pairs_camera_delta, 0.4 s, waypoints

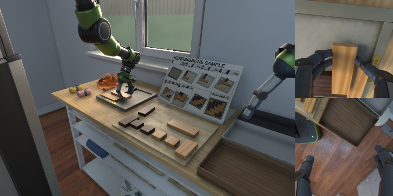R 298 35 395, 0 91 42, 100 2 -6, 126, tips 0 -75 146, 12 74 147, -12 74 147. L -135 -18 1097, 0 90 44, -66 33 -67, 41, tips 0 29 145, 12 -29 146, -12 -29 146. Base. Camera 1269, -1 -91 -42

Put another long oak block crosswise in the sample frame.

R: position x=+0 y=+0 z=+0 | L: position x=+1 y=+10 z=+5 grip=-14 thumb thumb_x=+0 thumb_y=-23 thumb_z=-7 index index_x=+0 index_y=+19 index_z=-5 middle middle_x=+0 middle_y=+19 middle_z=-5 | base forward=+0 left=+0 turn_left=+0.0
